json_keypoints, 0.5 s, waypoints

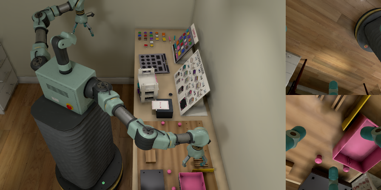R 69 -768 120, -1 0 -100, -84 -54 1, 91, tips 0 -54 146, 46 27 146, -46 27 146. L 560 328 309, 0 0 -100, 0 -100 0, 142, tips 0 82 147, 71 -41 147, -71 -41 147. Base. Camera -667 -823 1391, 60 31 -74, 48 -88 2
{"right": {"points": [69.9, -767.9, 240.5, 115.9, -737.8, 120.1, 22.2, -798.2, 120.8], "thumb": [0.0, -54.2, 146.3], "index": [46.1, 27.0, 146.2], "middle": [-46.4, 26.9, 146.4]}, "left": {"points": [560.7, 327.8, 429.1, 560.6, 246.7, 309.1, 560.4, 408.8, 309.1], "thumb": [0.0, 82.0, 146.6], "index": [71.1, -41.0, 146.5], "middle": [-71.1, -41.0, 146.5]}, "base": [0.0, 0.0, 0.000]}

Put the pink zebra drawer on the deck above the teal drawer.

{"right": {"points": [68.7, -765.6, 241.4, 114.8, -735.8, 121.0, 21.1, -796.1, 121.9], "thumb": [0.0, -54.2, 146.4], "index": [46.4, 27.2, 146.2], "middle": [-46.4, 26.8, 146.4]}, "left": {"points": [560.6, 330.0, 428.9, 560.4, 248.8, 309.0, 560.3, 410.9, 308.7]}, "base": [-50.2, -28.2, 0.000]}
